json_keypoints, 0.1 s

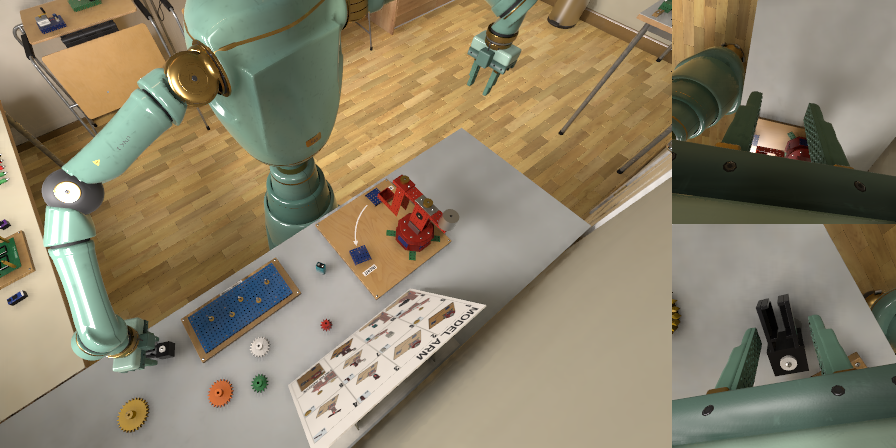R 273 -696 34, 0 0 -100, -84 55 0, 48. L 424 378 323, 0 0 -100, 100 -9 0, 42. Base. Camera 703 -434 913, -36 34 -87, 70 71 -1
{"right": {"points": [273.9, -695.1, 154.0, 301.7, -714.0, 34.0, 244.9, -677.1, 34.1]}, "left": {"points": [424.3, 378.0, 443.4, 455.4, 375.6, 323.4, 393.3, 381.0, 323.4]}, "base": [0.0, 0.0, 0.000]}

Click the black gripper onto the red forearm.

{"right": {"points": [273.6, -694.9, 153.8, 301.8, -714.2, 33.9, 245.2, -677.1, 33.8]}, "left": {"points": [424.1, 378.1, 443.4, 455.1, 375.6, 323.4, 393.1, 381.0, 323.4]}}
